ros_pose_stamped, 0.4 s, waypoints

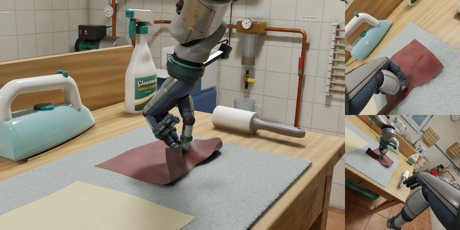R 433 0 1119, 0 0 -100, 88 48 0, 93, tips 15 -10 122, 21 103 119, 4 105 123, -13 105 119, -28 101 98. L 596 339 923, -30 -18 -94, -79 -51 35, 0, tips 17 -46 121, 24 -59 122, 5 -50 124, -8 -28 64, -17 -31 56. Camera -117 665 1197, 89 -38 -26, -39 -92 2
right_pose: {position: {x: 0.4325, y: 0.0001, z: 1.1188}, orientation: {x: 0.510, y: 0.860, z: 0.000, w: 0.001}}
right_gripper: {position: 0.0931}
right_thumb: {thumb_x: 0.0148, thumb_y: -0.0097, thumb_z: 0.1220}
right_index: {index_x: 0.0213, index_y: 0.1034, index_z: 0.1191}
right_middle: {middle_x: 0.0039, middle_y: 0.1051, middle_z: 0.1229}
right_ring: {ring_x: -0.0126, ring_y: 0.1054, ring_z: 0.1195}
right_little: {little_x: -0.0284, little_y: 0.1015, little_z: 0.0984}
left_pose: {position: {x: 0.5964, y: 0.3393, z: 0.9233}, orientation: {x: 0.864, y: -0.471, z: -0.089, w: 0.152}}
left_gripper: {position: 0.0000}
left_thumb: {thumb_x: 0.0173, thumb_y: -0.0460, thumb_z: 0.1211}
left_index: {index_x: 0.0235, index_y: -0.0592, index_z: 0.1220}
left_middle: {middle_x: 0.0050, middle_y: -0.0498, middle_z: 0.1242}
left_ring: {ring_x: -0.0082, ring_y: -0.0283, ring_z: 0.0638}
left_little: {little_x: -0.0171, little_y: -0.0310, little_z: 0.0563}

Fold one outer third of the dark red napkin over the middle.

right_pose: {position: {x: 0.4323, y: 0.0000, z: 1.1188}, orientation: {x: 0.510, y: 0.860, z: 0.000, w: 0.000}}
left_pose: {position: {x: 0.6086, y: 0.3462, z: 0.9118}, orientation: {x: 0.852, y: -0.464, z: -0.122, w: 0.212}}
left_thumb: {thumb_x: 0.0162, thumb_y: -0.0557, thumb_z: 0.1162}
left_index: {index_x: 0.0229, index_y: -0.0567, index_z: 0.1215}
left_middle: {middle_x: 0.0054, middle_y: -0.0413, middle_z: 0.1201}
left_ring: {ring_x: -0.0082, ring_y: -0.0283, ring_z: 0.0631}
left_little: {little_x: -0.0168, little_y: -0.0313, little_z: 0.0572}
